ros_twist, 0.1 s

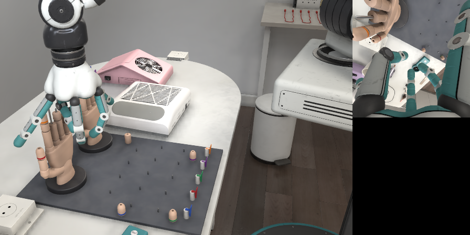R 478 466 207, 0 0 -100, -99 16 0, 33, tips 0 -24 147, 111 -36 131, 14 19 146, -15 20 147, -113 -37 129. Camera -13 907 598, 44 -74 -50, -86 -51 -1

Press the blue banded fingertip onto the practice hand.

twist: {linear: {x: -0.132, y: -0.017, z: -0.171}, angular: {x: -0.05, y: 0.01, z: -0.69}}
gripper: {position: 0.033}
thumb: {thumb_x: 0.000, thumb_y: 0.000, thumb_z: 0.000}
index: {index_x: 0.000, index_y: 0.000, index_z: 0.000}
middle: {middle_x: 0.000, middle_y: 0.000, middle_z: 0.000}
ring: {ring_x: 0.000, ring_y: 0.000, ring_z: 0.000}
little: {little_x: 0.000, little_y: 0.000, little_z: 0.000}
